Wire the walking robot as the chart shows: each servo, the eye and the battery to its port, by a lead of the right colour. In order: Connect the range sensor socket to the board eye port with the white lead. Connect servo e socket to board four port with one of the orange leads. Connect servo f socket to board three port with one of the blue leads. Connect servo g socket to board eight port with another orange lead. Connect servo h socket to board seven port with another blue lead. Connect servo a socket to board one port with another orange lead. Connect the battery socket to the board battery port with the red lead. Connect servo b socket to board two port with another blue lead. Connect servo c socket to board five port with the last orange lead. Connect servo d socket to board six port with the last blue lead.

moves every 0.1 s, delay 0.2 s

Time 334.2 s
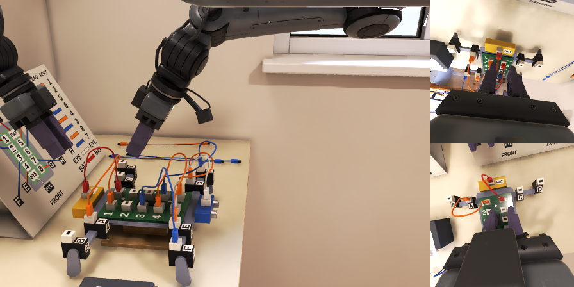C523 R458584442452587505510500599025e566516445 L423584441548587495511500599025e375484384

R517491503500499500504 L500493511499499500500
R518494504500498500500 L502495511
R518494504500498500500 L503495511500498500500
R519495506500498500500 L505496512
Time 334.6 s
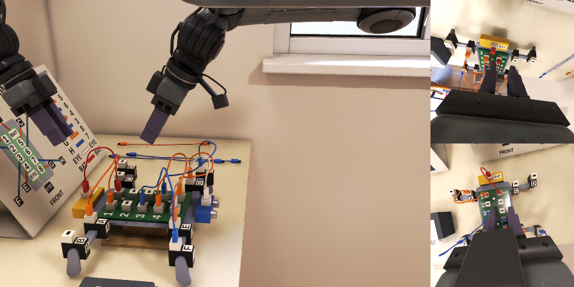C523 R466578443452587505509500600025e573514448 L423580446548587495510500599025e376484385

R520496507500497500500 L506496512500498500500
R521496509500497500500e522493504 L507497512500497500500
R522497510 L507497511500497500500
R522498510500498500500 L509496512500498500500
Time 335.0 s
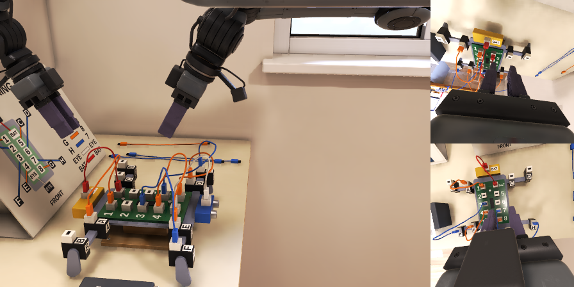C523 R474576446451587503506500600029e582513449 L425578451549587496507500600025e377487388

R523498511500497500500 L511496513500498500500
R524497513500498500504 L512497514500498500500
R525497513499498501500 L513498514500498500500
R527498514499497501500 L513499514500498501500
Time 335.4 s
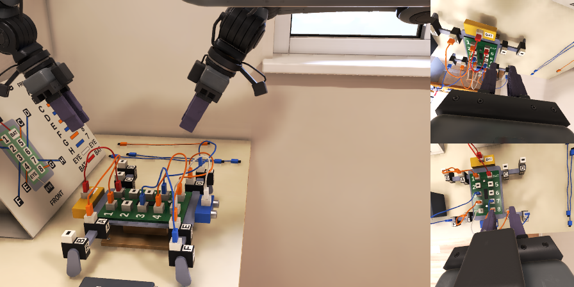C523 R484575451451587502502499600029e592510450 L429577456549587498504500600025e378489391

R527499515500498500503 L514500514500498501500
R525499515500498500500 L513500513500498500500
R521500513500498500500 L511500510500498500500
R515500510 L509499507
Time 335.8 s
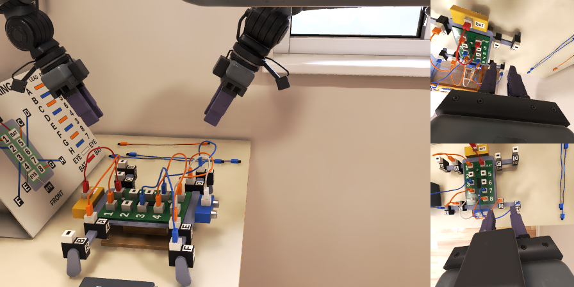C523 R496574457450587500499500600033e603508449 L435576463548588499501500600025e380494396

R509500506 L506499505500499500500
R504500503
hold
L500500500
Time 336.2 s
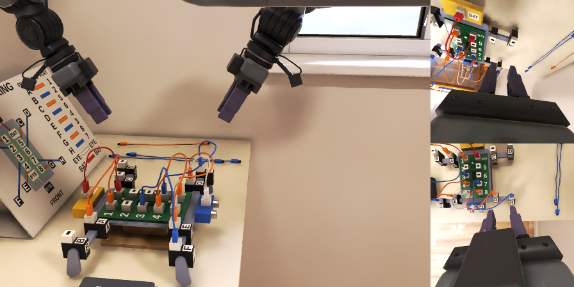C523 R502574461450587499498500600032e609506447 L438576466548588500498500600025e382496399

hold
B501500500
B509499496
R500500500 B522498490
B537497483
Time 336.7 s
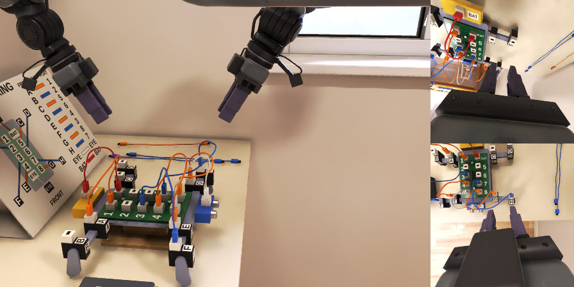C523 R502574461450587499498500600032e609506448 L439576466548588500499501600025e382496399

B548495478
B555494475
B557494474
B553495476
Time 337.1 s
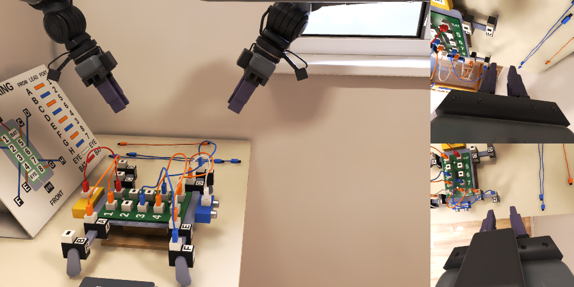C523 R509574480450587502504500600032e614506458 L446576488548588498504500600025e385496420

B544496480
B532497485
B517498492
hold
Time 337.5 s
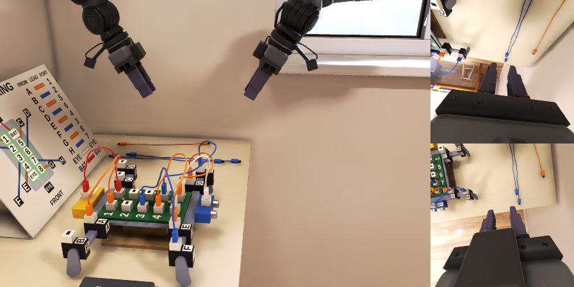C523 R519574503451587505510500599032e623506474 L457576515548588494511500599025e391496453

hold
hold
hold
hold
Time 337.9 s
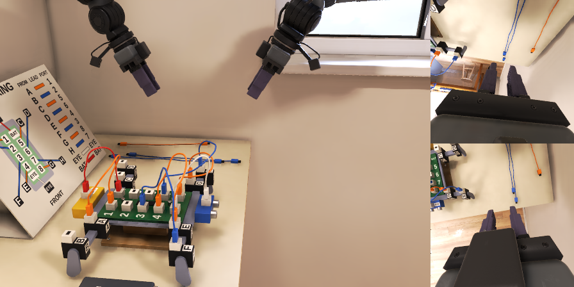C523 R520574504451587505511500599032e625506477 L458576517548588494512501599025e393496459

hold
R500501500 L499504501500500501500
R500502500 L499510502500500503500
R500504500 L498519504501500505500
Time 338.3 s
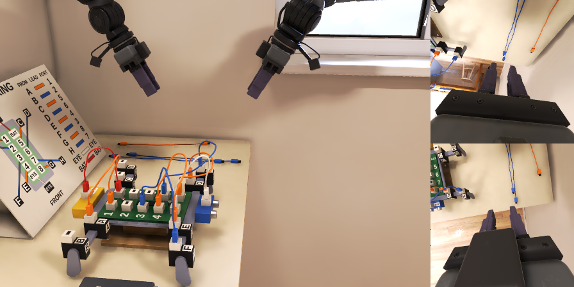C523 R520574504451587506511500599032e625506476 L458576518548588494512500599025e393496459

R500505500 L496528507501500507504
R500506500 L494533508501501508500
R501507500 L492535508501501509500
R501507500 L491531506502500510500
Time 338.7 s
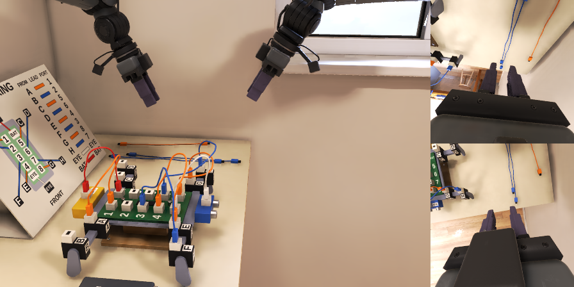C523 R520576505451587506511500599032e625507476 L457586520540591494512501599025e396500461

R500507500 L492525504502500511500
R500507500 L490518503501500512500
R500508500 L490512503501500511497
R500508500 L489510502502500511507
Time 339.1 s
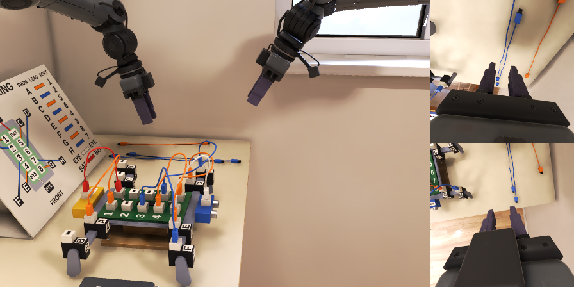C523 R520579505451587506511500599032e625508476 L453599522526597496513501599029e401505465

R500507500 L489510501502500512500
R501507500 L489509501502500512500
R501508500 L489507501501500511500
R500508500 L489506501501500511500
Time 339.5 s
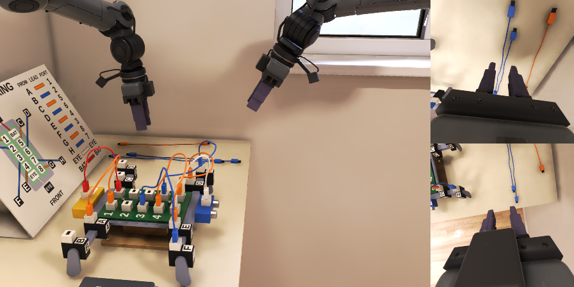C523 R521582505451587506511500599032e624510475 L448603523508600498513500599026e403507468

R500507499 L489506501502500512500
R501507499 L489505501502500512500
R501508500 L489504501501500511500
R500507500 L489504501501500511503
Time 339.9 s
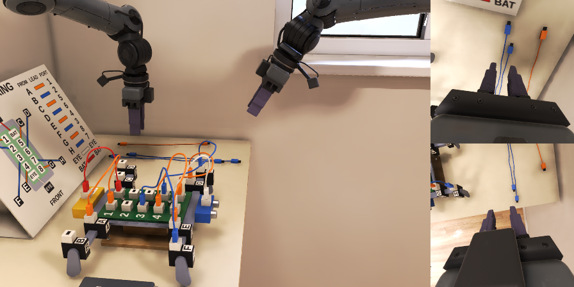C523 R521586504451587506511500599032e624512474 L443606524491600501513500599026e406508470

R499507500 L489504502501500512500
R500507500 L490505502501500512500
R500507501 L491505502502500511500
R500507501 L492505501502500511495
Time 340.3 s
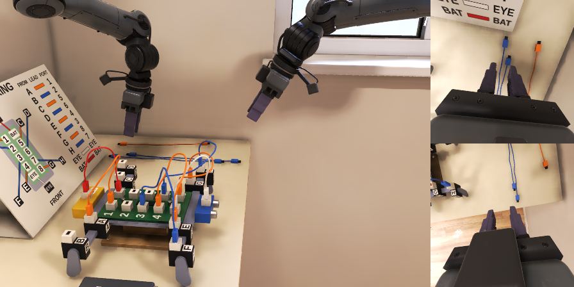C523 R521589504451587505511500599032e624513473 L438608524474597502512501599029e410510473

R500508500 L491504500501500512500
R501508500 L492505501501500512500
R500508501 L493505501502500512505
R500507500 L493504501502500512500
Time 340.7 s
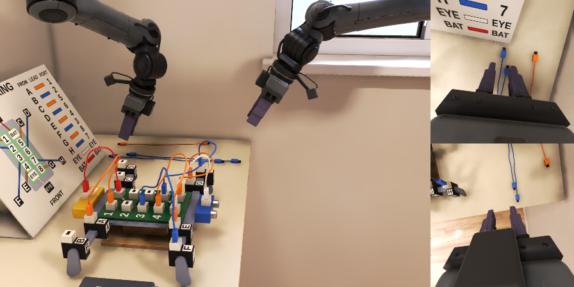C523 R521592505451587506511500599032e623514473 L434610525458591504512501599029e415513476

R500507499 L492504501501500511500
R501507500 L493505501501500511500
R500508500 L493505500501500512500e519505510
R500508500 L494505500501500511500e522498516
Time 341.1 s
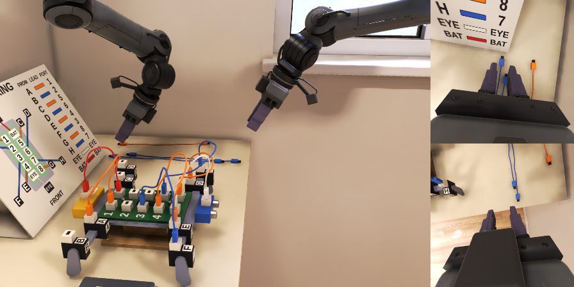C523 R521596505451587506511500599032e622516472 L430612525443582506512501599024e422516479

R500507500 L494504501501500511500e525494520
R500507500 L494503501502500512500e529494520
R501508500 L495503501502500512500e533497518
R501506500 L496503500501500510500e532499514
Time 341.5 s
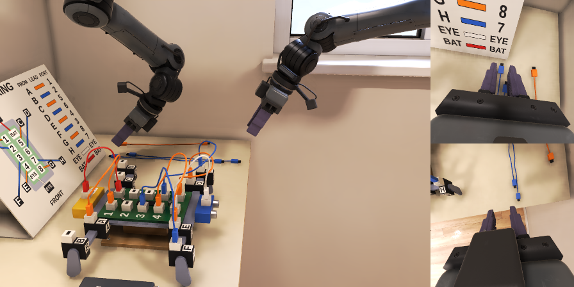C523 R521599505451587506511500599032e622517471 L428615525430571508512501599024e431516486

R500505501 L497501501501500508500e528501510
R499504501 L497500501501500506500
R500503500 L499500500500500504500e514502503
hold
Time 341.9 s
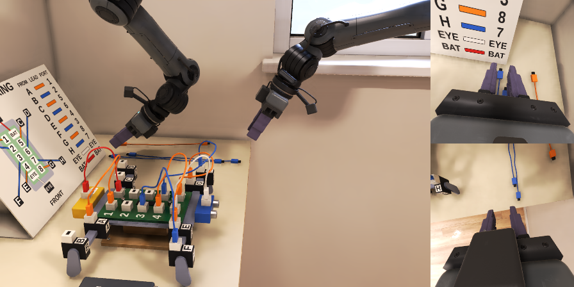C523 R521602505451587506511500599032e621518471 L426615526420560509512501599024e444515492

hold
L499500500
hold
hold
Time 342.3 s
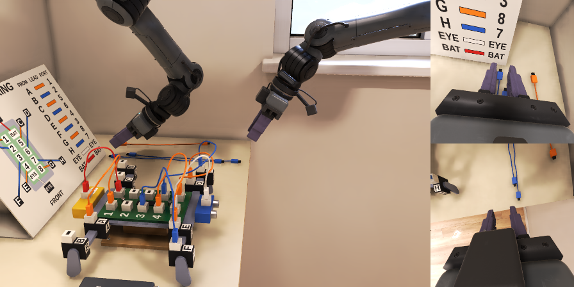C523 R521602505451587506511500599032e621519471 L426615526419558509512501599024e448516493

hold
R500500499 L500500499
hold
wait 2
L500501500500499501500
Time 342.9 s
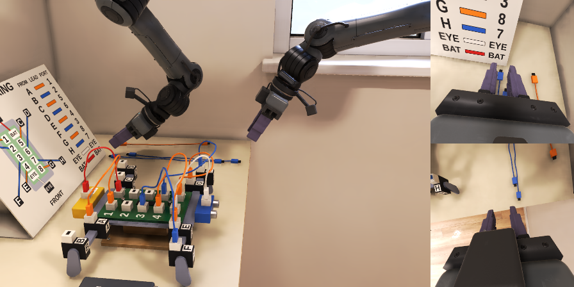C523 R521602505451587506511500599032e621519471 L425615526419558509512501599024e447516493

L499502500500499503500
L499505501501499504500
L499507501501499504500
L498508500500499505500
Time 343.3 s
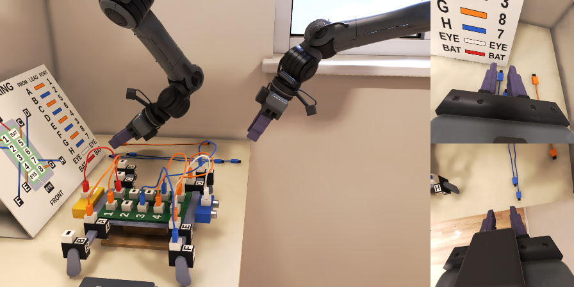C523 R521602505451587506511500599032e621519471 L425616526417555508511501599024e450517492

L499508500500499505500
L500510500501500504500
L500511500
L499510500500500501500
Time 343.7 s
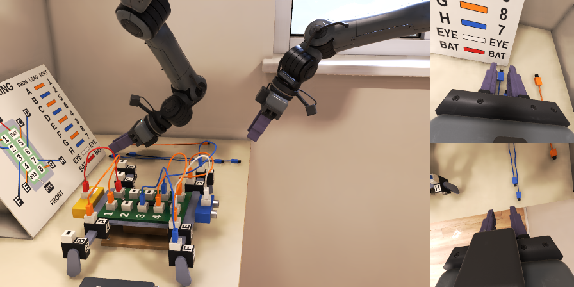C523 R521602505451587506511500599032e621519471 L425620526413549507509501600024e459522490

L500508501
L501505500
hold
hold
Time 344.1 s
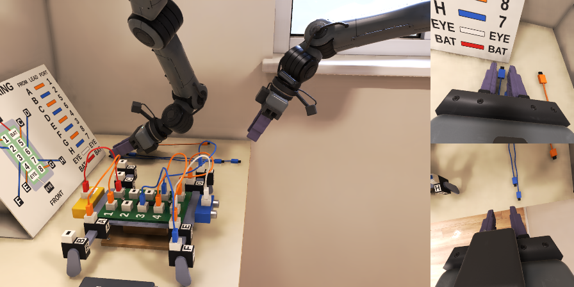C523 R521602505451587506511500599032e621519471 L424624526413548507509501600024e466527486

hold
hold
L499501500
L498501501
hold
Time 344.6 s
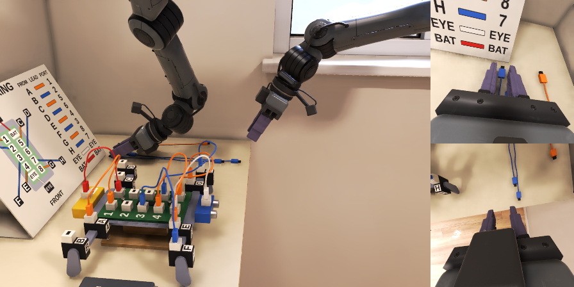C523 R521602505451587506511500599032e621519471 L424624526413548508509501600024e466527486

hold
hold
L500500500500500500476
hold
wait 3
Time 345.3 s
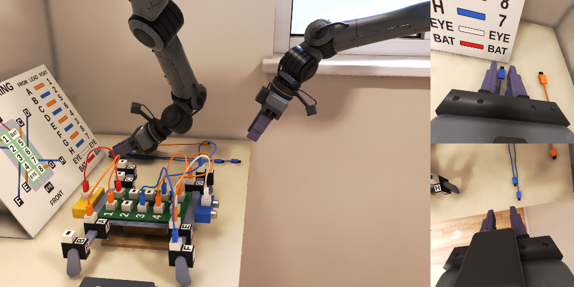C523 R521602505451587506511500599032e621519471 L424624526413548507509501600024e466527486

hold
hold
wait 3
L500498500500500499500
L500495500500500498500
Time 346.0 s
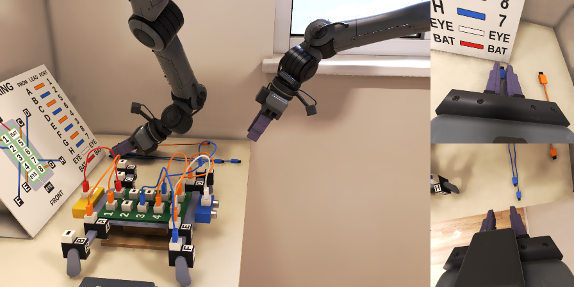C523 R521602505451587506511500599032e621519471 L424624526413548507509501600013e466527486

L500489500500500496500
L501485499499500493500
L501486499499500491500
L501489499499499491500
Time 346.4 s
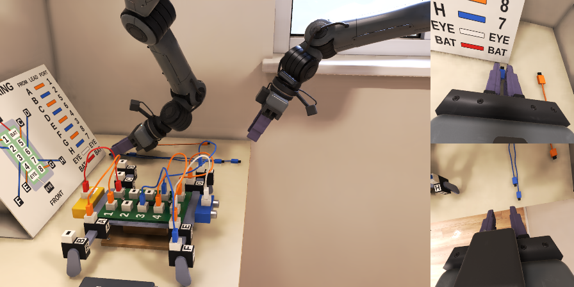C523 R521602505451587506511500599032e621519471 L424622526414551508510501600013e459524489

L501492499499499490500
L502493499499500490500
L502493500499500490500e474481502
L502494500498500490500
